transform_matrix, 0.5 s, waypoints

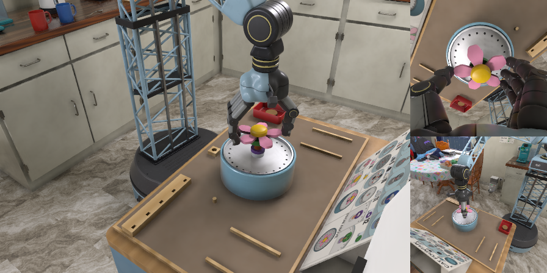R 760 -345 169, -2 2 -100, -71 -70 0, 104, tips 0 -66 176, 30 65 178, 0 61 178, -30 64 178. Camera 1179 -950 666, -59 57 -58, 71 70 -4
matrix: 0.703 -0.711 -0.018 0.760 -0.710 -0.704 0.015 -0.345 -0.023 0.002 -1.000 0.169; gripper: 0.104; thumb: 0.000 -0.066 0.176; index: 0.030 0.065 0.178; middle: 0.000 0.061 0.178; ring: -0.030 0.064 0.178

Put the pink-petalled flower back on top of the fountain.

matrix: 0.702 -0.710 -0.048 0.760 -0.710 -0.704 0.026 -0.345 -0.052 0.016 -0.998 0.167; gripper: 0.100; thumb: 0.000 -0.063 0.176; index: 0.030 0.062 0.178; middle: 0.000 0.062 0.178; ring: -0.030 0.063 0.178
